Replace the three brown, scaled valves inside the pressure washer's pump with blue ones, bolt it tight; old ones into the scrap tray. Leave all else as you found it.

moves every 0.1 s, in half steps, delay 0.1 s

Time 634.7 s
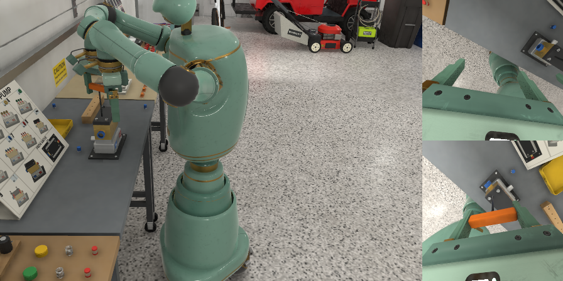C530 R410623535499600499413500549079e401570606 L434617489500600501470499595110e486576440

R490502500500532500500
R490502500500534500500
R490500500500534500500
R492500500500532502500
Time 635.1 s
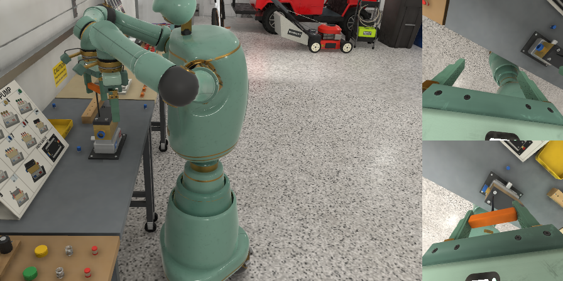C530 R408624534500600500429500570079e401570606 L434617489500600501470499595110e486576440

R492502500500528502500
R492502500500522500500
R496500503498514500500
hold
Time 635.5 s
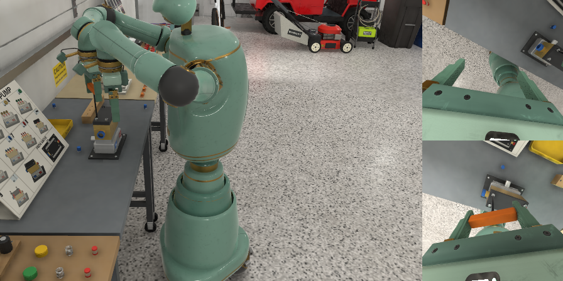C530 R405624534499600500445499584079e401571606 L434617489500600501470499595110e486576440

R500498500500502500500
hold
hold
R502500502
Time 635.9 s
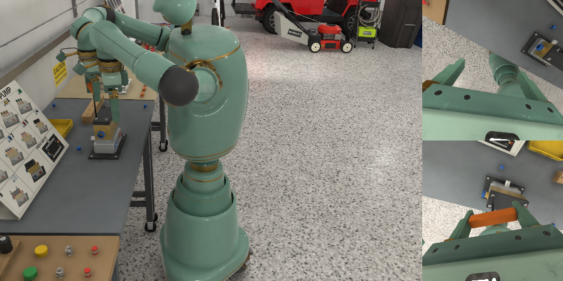C530 R405624534499600500448500585079e400571607 L434617489500600501470499595110e486576440

R502500502
hold
R500500500
hold
R500500502
hold
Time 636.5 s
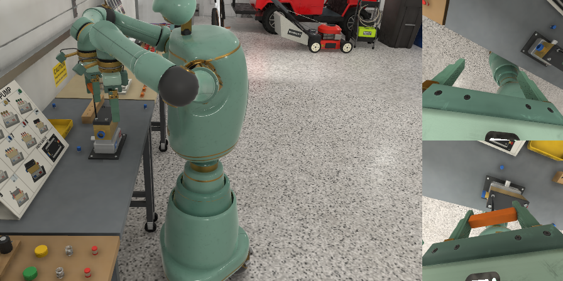C530 R405625534499600500448500585079e400571607 L434617489500600501470499595110e486576440

R502502500
R502504500
R500506500
R500506502
R502504502e496510501
